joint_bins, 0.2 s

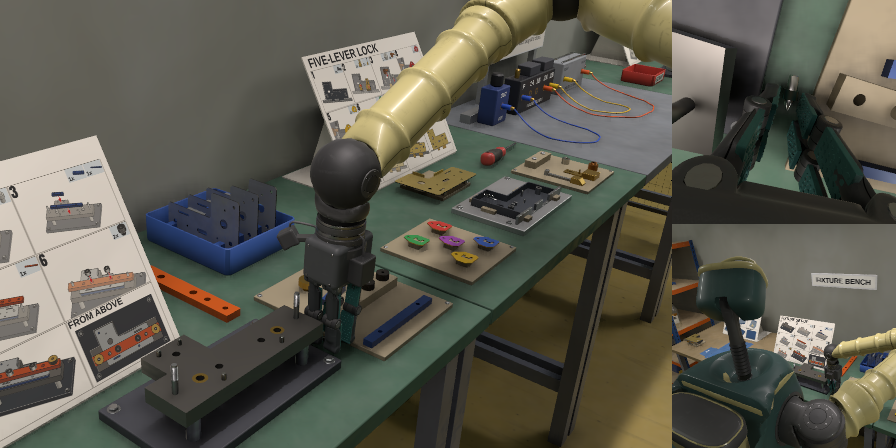R joints 104 29 60 114 90 64 -93, 639 -26 31, 3 -1 -100, -7 -100 0, 20. Torso joints 629. Camera 186 718 594, 47 -77 -42, -84 -54 5

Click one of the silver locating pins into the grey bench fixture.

127 128 127 128 127 127 129 46 128
